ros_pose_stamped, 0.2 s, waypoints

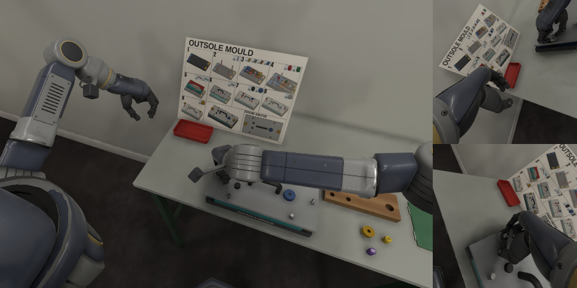R 432 133 54, 0 0 -100, 80 61 0, 9, tips 17 30 107, 19 63 107, 6 45 63, -10 43 56, -22 42 51. L 486 402 163, 0 0 -100, -71 71 0, 24, tips 15 -27 125, 23 -66 125, 7 -66 125, -10 -40 66, -21 -39 59. Base. Camera 106 29 607, 60 22 -77, 34 -94 0
right_pose: {position: {x: 0.4322, y: 0.1327, z: 0.0541}, orientation: {x: 0.444, y: 0.896, z: -0.001, w: 0.001}}
right_gripper: {position: 0.0085}
right_thumb: {thumb_x: 0.0169, thumb_y: 0.0302, thumb_z: 0.1068}
right_index: {index_x: 0.0190, index_y: 0.0627, index_z: 0.1068}
right_middle: {middle_x: 0.0062, middle_y: 0.0447, middle_z: 0.0631}
right_ring: {ring_x: -0.0101, ring_y: 0.0427, ring_z: 0.0557}
right_little: {little_x: -0.0217, little_y: 0.0417, little_z: 0.0505}
left_pose: {position: {x: 0.4857, y: 0.4018, z: 0.1629}, orientation: {x: 0.382, y: -0.924, z: 0.002, w: 0.001}}
left_gripper: {position: 0.0237}
left_thumb: {thumb_x: 0.0149, thumb_y: -0.0273, thumb_z: 0.1249}
left_index: {index_x: 0.0233, index_y: -0.0659, index_z: 0.1255}
left_middle: {middle_x: 0.0065, middle_y: -0.0662, middle_z: 0.1251}
left_ring: {ring_x: -0.0097, ring_y: -0.0398, ring_z: 0.0658}
left_little: {little_x: -0.0210, little_y: -0.0394, little_z: 0.0594}
base: {forward: 0.0000, left: 0.0000, turn_left: 0.000}

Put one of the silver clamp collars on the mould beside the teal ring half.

right_pose: {position: {x: 0.4321, y: 0.1332, z: 0.0525}, orientation: {x: 0.443, y: 0.896, z: -0.001, w: 0.001}}
right_gripper: {position: 0.0000}
right_thumb: {thumb_x: 0.0172, thumb_y: 0.0391, thumb_z: 0.1025}
right_index: {index_x: 0.0204, index_y: 0.0518, index_z: 0.1005}
right_middle: {middle_x: 0.0062, middle_y: 0.0447, middle_z: 0.0630}
right_ring: {ring_x: -0.0105, ring_y: 0.0422, ring_z: 0.0562}
right_little: {little_x: -0.0213, little_y: 0.0417, little_z: 0.0505}
left_pose: {position: {x: 0.4856, y: 0.4017, z: 0.1629}, orientation: {x: 0.382, y: -0.924, z: 0.002, w: 0.001}}
left_gripper: {position: 0.0239}
left_thumb: {thumb_x: 0.0152, thumb_y: -0.0266, thumb_z: 0.1248}
left_middle: {middle_x: 0.0065, middle_y: -0.0663, middle_z: 0.1250}
left_ring: {ring_x: -0.0098, ring_y: -0.0399, ring_z: 0.0659}
left_little: {little_x: -0.0215, little_y: -0.0394, little_z: 0.0587}
base: {forward: 0.0000, left: 0.0001, turn_left: 0.000}
